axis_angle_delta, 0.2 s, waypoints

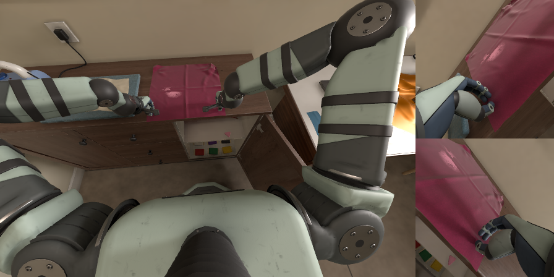R 506 -95 811, 0 0 -100, 100 0 0, 10, tips 14 32 101, 19 54 104, 5 54 103, -8 34 53. L 506 214 811, 0 0 -100, -100 0 0, 9, tips 14 -32 101, 19 -53 104, 5 -54 103, -8 -34 53. Camera 115 -5 1327, 42 -4 -91, -9 -100 0

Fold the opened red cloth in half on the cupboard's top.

right position: -0.1 0.0 -0.2; rotation: -0.62 0.77 0.17 0.1; gripper: 0.0; thumb: 0.1 0.7 -0.2; index: 0.0 -0.6 -0.1; middle: 0.0 -0.4 -0.1; ring: 0.0 0.0 -0.2
left position: 0.0 0.0 -0.1; rotation: 0.35 0.93 0.08 0.1; gripper: 0.0; thumb: 0.0 -0.4 0.0; index: 0.0 0.3 0.0; middle: 0.0 0.3 0.0; ring: 0.0 0.0 -0.1
